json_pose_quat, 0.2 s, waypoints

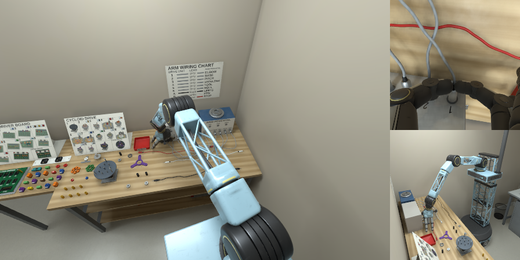R 922 121 51, 19 -13 -97, 12 99 -11, 1, tips 0 -16 159, 30 114 165, 0 9 160, -30 114 165. Base. Camera 16 178 1075, 67 -22 -71, -31 -95 0
{"arm": {"position": [0.922, 0.121, 0.051], "rotation": [0.100, 0.055, 0.992, -0.060], "gripper": 0.001, "thumb": [0.000, -0.016, 0.159], "index": [0.030, 0.114, 0.165], "middle": [0.000, 0.009, 0.160], "ring": [-0.030, 0.114, 0.165]}, "base": [0.000, 0.000, 0.000]}

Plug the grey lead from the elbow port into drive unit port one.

{"arm": {"position": [0.923, 0.121, 0.051], "rotation": [0.102, 0.054, 0.992, -0.059], "gripper": 0.006, "thumb": [0.000, -0.019, 0.158], "index": [0.030, 0.123, 0.159], "middle": [0.000, 0.015, 0.160], "ring": [-0.030, 0.123, 0.159]}}
